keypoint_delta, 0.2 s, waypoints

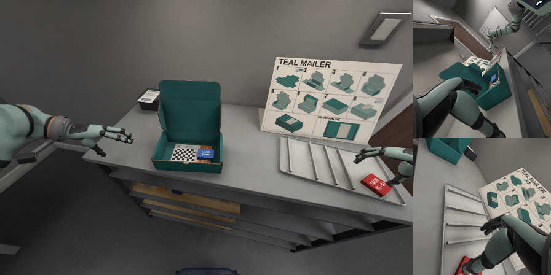R 489 356 213, -1 100 1, -39 -1 92, 68, tips 12 -1 105, 18 79 105, 3 80 105. L -280 325 277, 36 93 10, -89 38 -25, 81, tips 13 10 103, 18 -90 104, 3 -90 105. Base. Head 0 31. Camera 1269, 0 71 70, 100 0 0

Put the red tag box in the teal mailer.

R530512494506498494497500500t500500500i500500500m500500500 L500500500t500500500i500500500m500500500 B500500500 E499500
